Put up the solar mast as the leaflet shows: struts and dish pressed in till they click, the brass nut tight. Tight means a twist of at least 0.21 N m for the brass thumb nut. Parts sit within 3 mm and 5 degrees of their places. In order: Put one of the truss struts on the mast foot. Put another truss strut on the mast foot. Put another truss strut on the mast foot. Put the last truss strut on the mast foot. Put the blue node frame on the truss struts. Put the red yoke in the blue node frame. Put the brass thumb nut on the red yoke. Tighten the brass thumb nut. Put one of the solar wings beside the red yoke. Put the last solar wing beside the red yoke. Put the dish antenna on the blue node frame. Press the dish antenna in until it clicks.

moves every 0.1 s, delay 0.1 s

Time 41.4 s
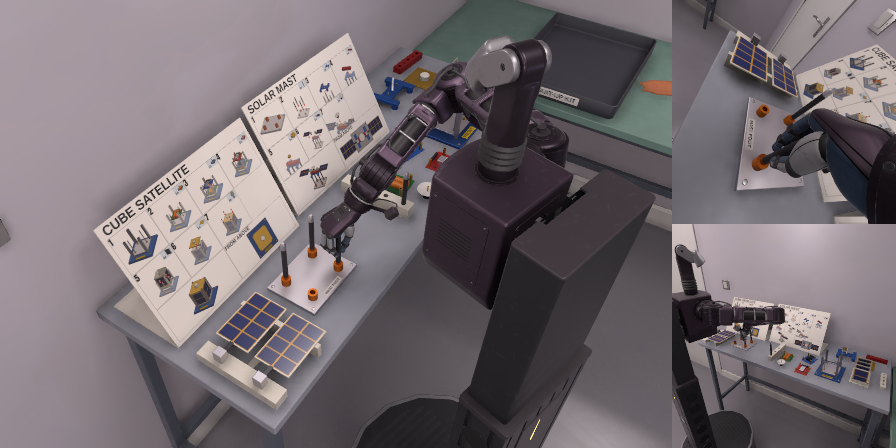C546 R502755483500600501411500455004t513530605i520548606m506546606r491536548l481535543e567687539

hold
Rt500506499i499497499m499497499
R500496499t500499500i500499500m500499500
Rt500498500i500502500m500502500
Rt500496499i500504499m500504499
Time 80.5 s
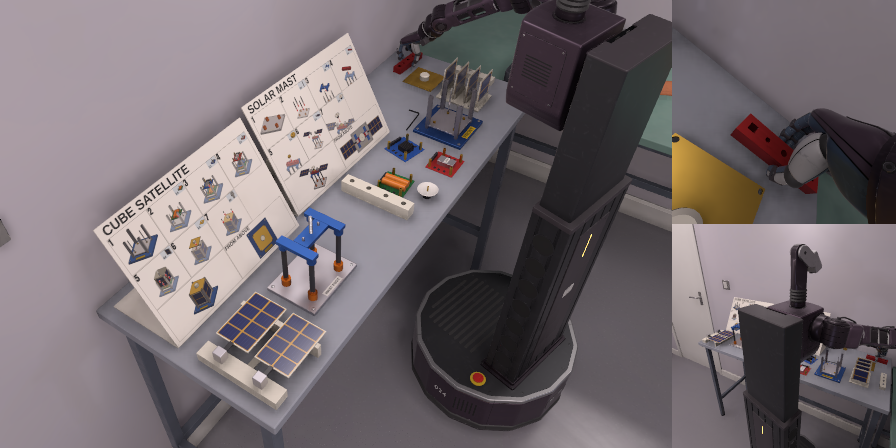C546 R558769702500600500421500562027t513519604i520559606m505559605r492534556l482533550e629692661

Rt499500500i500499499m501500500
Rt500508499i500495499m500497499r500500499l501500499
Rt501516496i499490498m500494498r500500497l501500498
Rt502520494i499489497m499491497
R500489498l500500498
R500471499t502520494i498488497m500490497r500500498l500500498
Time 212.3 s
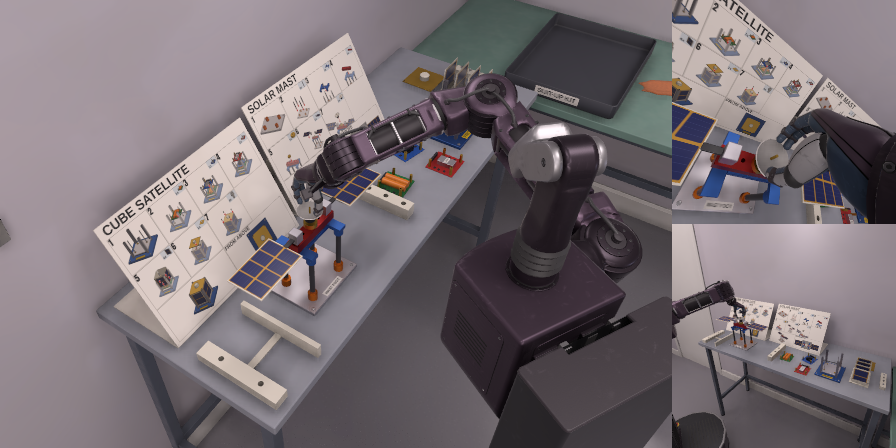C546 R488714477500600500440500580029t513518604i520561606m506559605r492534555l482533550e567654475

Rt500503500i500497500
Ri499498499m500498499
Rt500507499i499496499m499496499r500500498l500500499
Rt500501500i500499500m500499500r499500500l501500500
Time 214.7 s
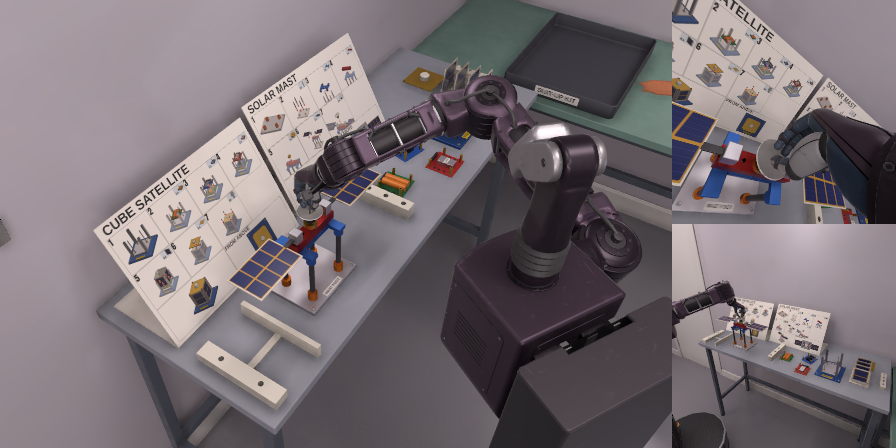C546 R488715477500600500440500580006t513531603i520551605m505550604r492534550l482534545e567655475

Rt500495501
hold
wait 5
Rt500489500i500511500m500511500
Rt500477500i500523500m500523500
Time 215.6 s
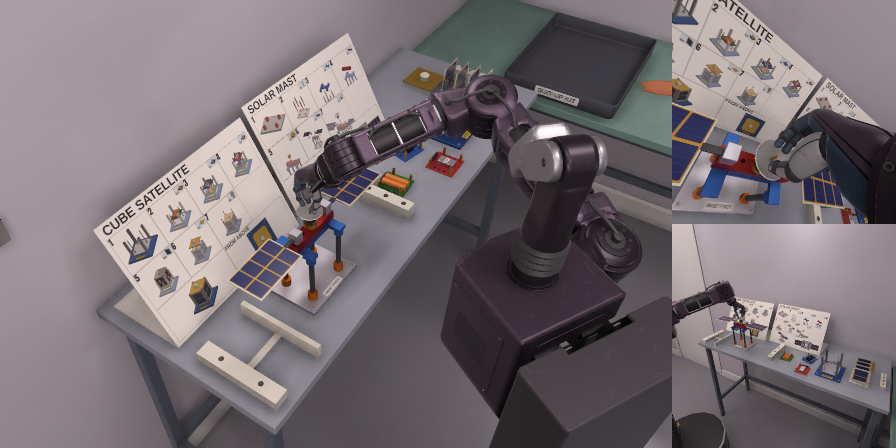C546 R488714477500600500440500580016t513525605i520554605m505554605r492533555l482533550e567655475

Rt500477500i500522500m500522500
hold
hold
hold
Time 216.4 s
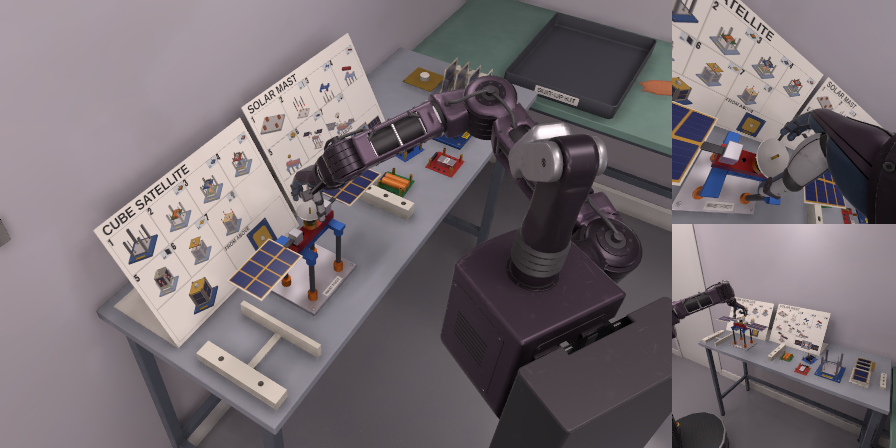C546 R488716477500600500440500580066t513499605i520579606m505579605r492533555l482533550e567656475

R500512499
hold
hold
hold
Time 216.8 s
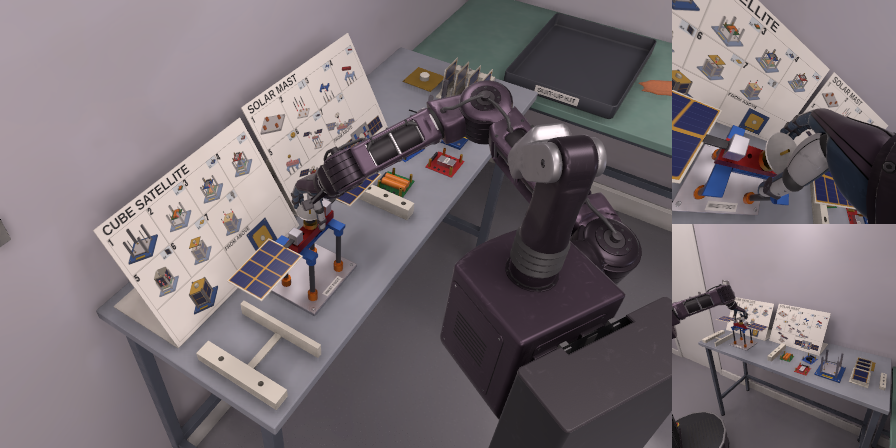C546 R488721477500600500440500580066t513499605i520579606m505579605r492533555l482533550e566658475

R500501498t500503500i500496500m500495500
hold
R499501499t500503500i500496500m500495500
Rt500503500i500496500m500495500
R500500499t500503500i500496500m500495500
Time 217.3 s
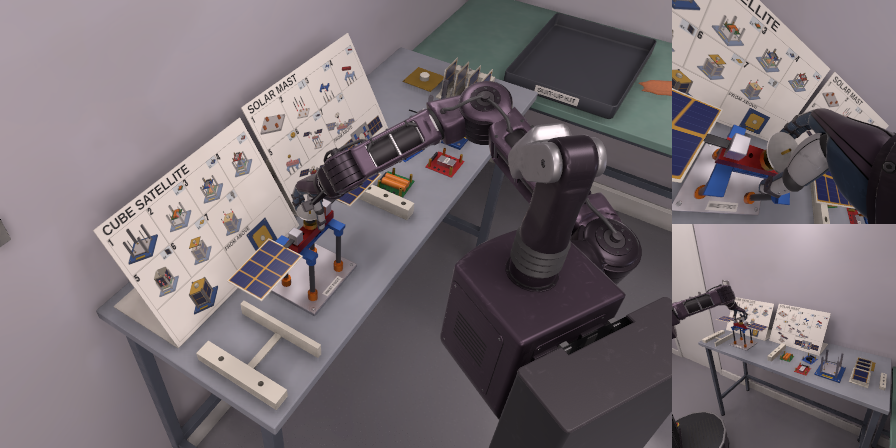C546 R488722477500600500440500580059t513502605i520575606m505574605r492533555l482533550e566658475

Rt500503500i500496500m500495500
Rt500503500i500496500m500495500
Rt500503500i500495500m500495500
Rt500503500i500495500m500495500
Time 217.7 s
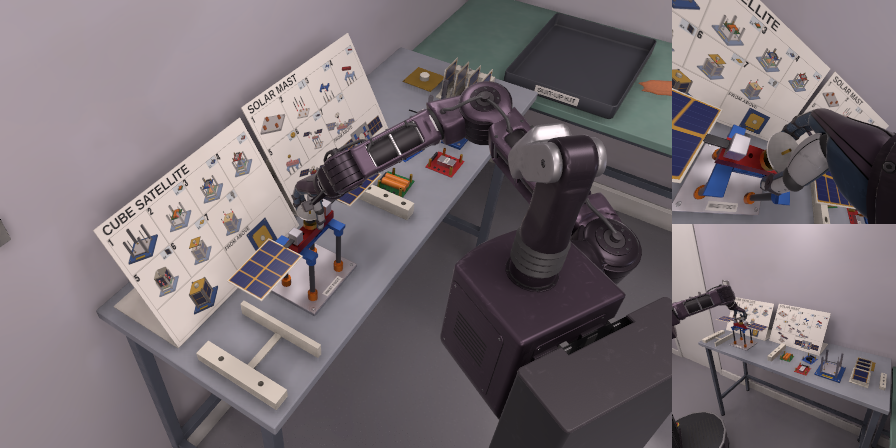C546 R488722477500600500440500580050t513506605i520570606m505568605r492533555l482533550e566658475

Rt500503500i500495500m500495500
Rt500503500i500495500m500495500
Rt500504500i500499500m500495500
R500499498t500504500m500495500
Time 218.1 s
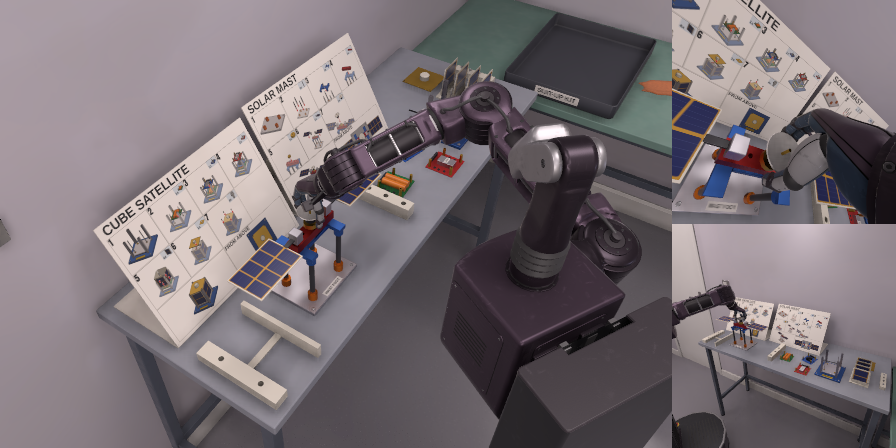C546 R488722477500600500440500580040t513509605i520564606m505561605r492533555l482533550e566658475

R500497498t500505500m500495500
R500496498t500500499m500495500
Rt500503499i500497499m500499499
R500496498t500508499i499495499m500497498r500500499l500500499
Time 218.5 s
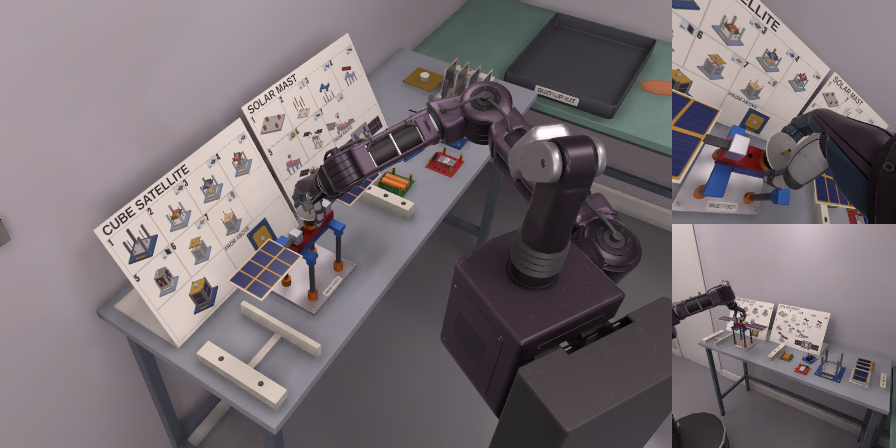C546 R488721477500600500440500580036t513512605i520565606m505557606r492533555l482533550e566658475

Rt500513498i499494499m500496498r500500497l500500498
Rt501513498m500495498l501500498
Rr500500497l501500498
Rt501510499i500494500l501500498
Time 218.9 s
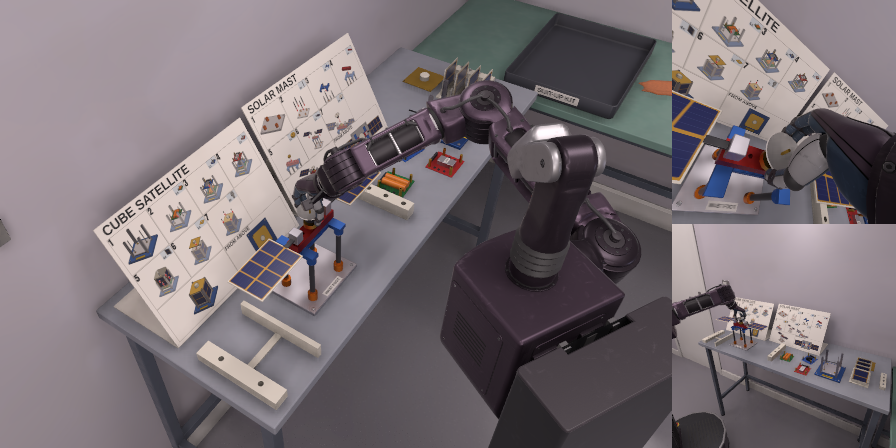C546 R488721477500600500440500580032t513514604i520563605m505556605r492533553l482533548e566658475

R500498499r500500498l500500498
hold
Ri499494499r500500498l500500498
R500499499
R500501499t500509499i499495499r500500498
Rt500504500i500498500m500498500r500501500
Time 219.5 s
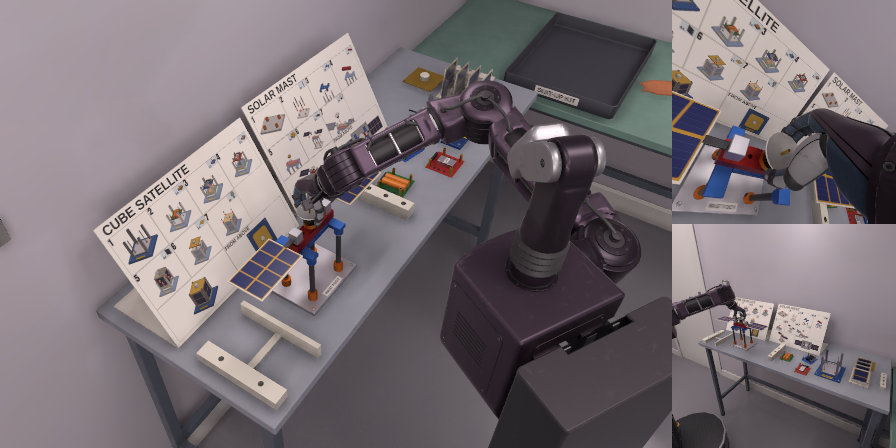C546 R488721477500600500440500580032t513514604i520563605m505556604r492533549l482533545e566658475

Rt500499500i500501500m500501500r500500501l500500501
Rt500497500i500503500m500503500
Rt500496500i500505500m500505500
Rt500487500i500514500m500520500r500500502l500500501
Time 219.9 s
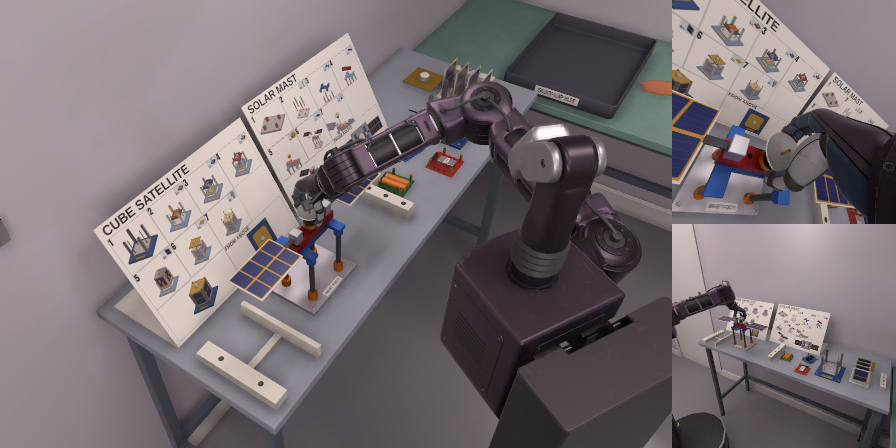C546 R488721477500600500440500580039t513511604i520566605m505559605r492533550l482533545e566658475

Rt500486500i500514500m500521500r499500503l500500503
Rt500492500i500509500m500514500
Rr500501503l500500503
hold
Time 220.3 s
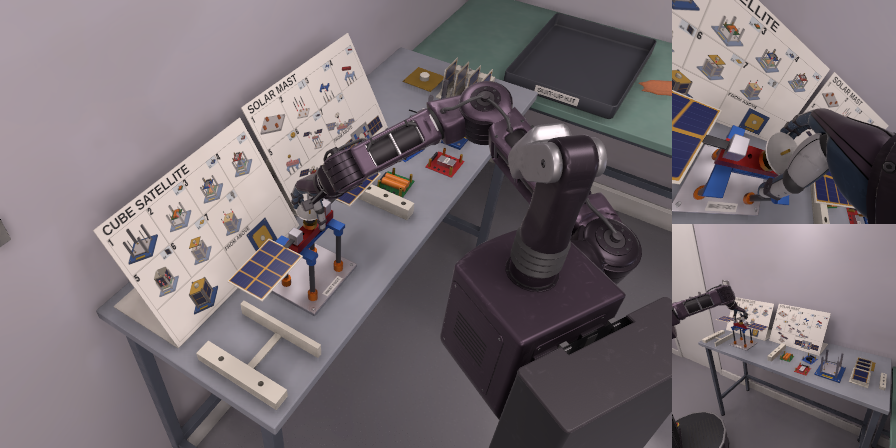C546 R488721477500600500440500580067t512499604i520580605m506579605r492533553l482533548e566658475

Rr500500502
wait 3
R500485498
R500469498
R503456496
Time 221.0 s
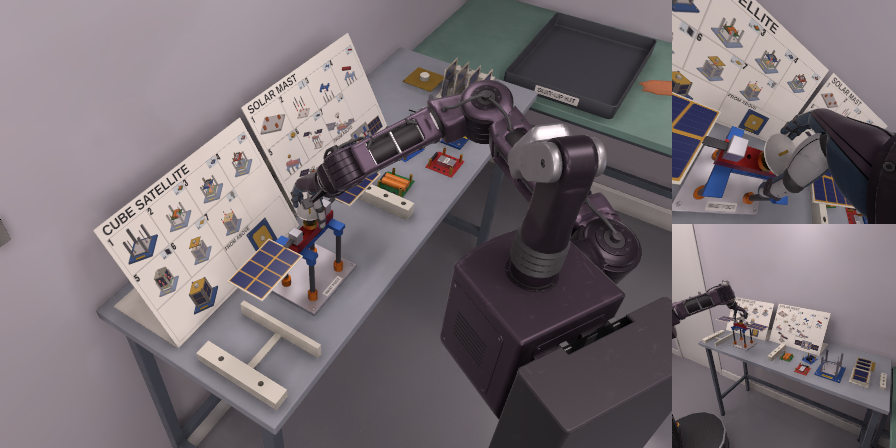C546 R488718477500600500440500580067t512499604i520580605m506579605r492533555l482533550e566658475

R508455494e511472496
R514460490e515468495
R518466487e516465492
R517476487e514472493
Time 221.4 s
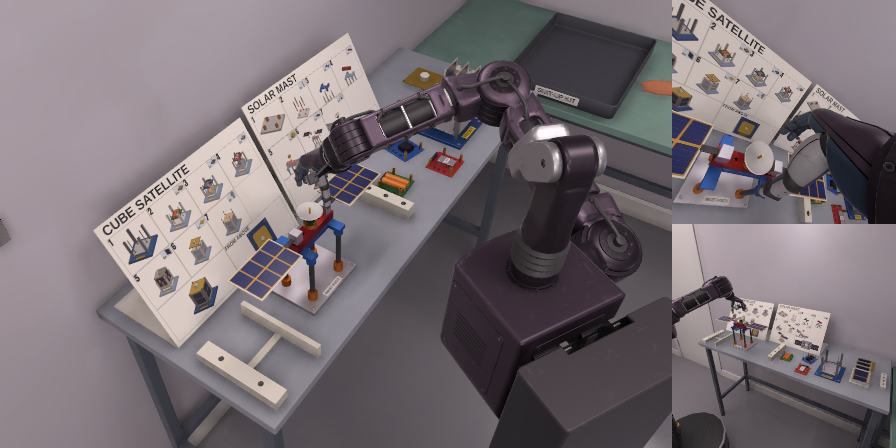C546 R492703475500600500440500580067t512499604i520580605m506579605r492533555l482533550e570647474

R513483490
R507491494
R503495497
R501498498
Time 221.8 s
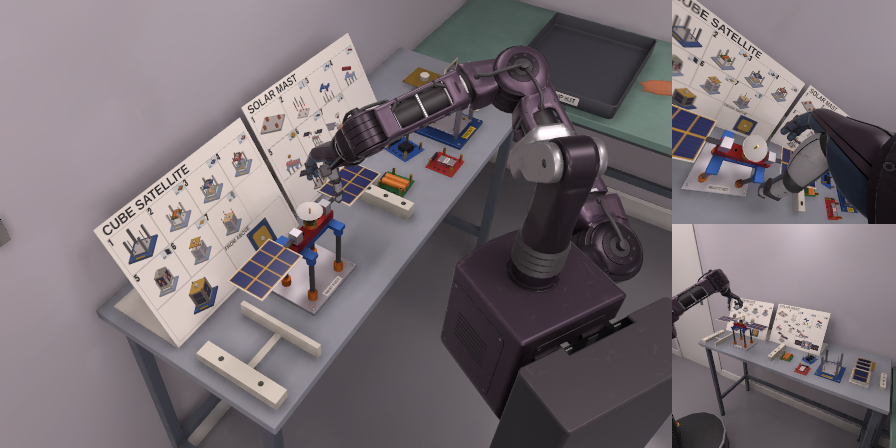C546 R496697472500600500440500580067t512499604i520580605m506579605r492533555l482533550e575639472

hold
hold
hold
hold
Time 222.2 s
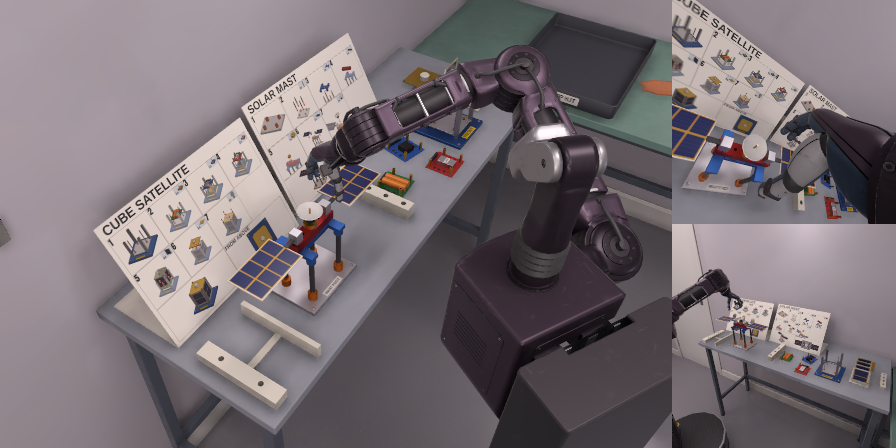C546 R497696472500600500440500580067t512499604i520580605m506579605r492533555l482533550e575639472

hold
hold
hold
hold
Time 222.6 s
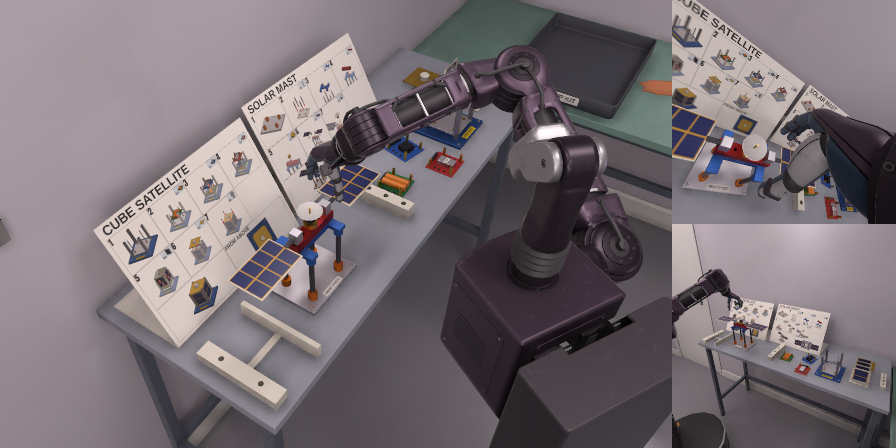C546 R497696472500600500440500580067t512499604i520580605m506579605r492533555l482533550e575639472

done
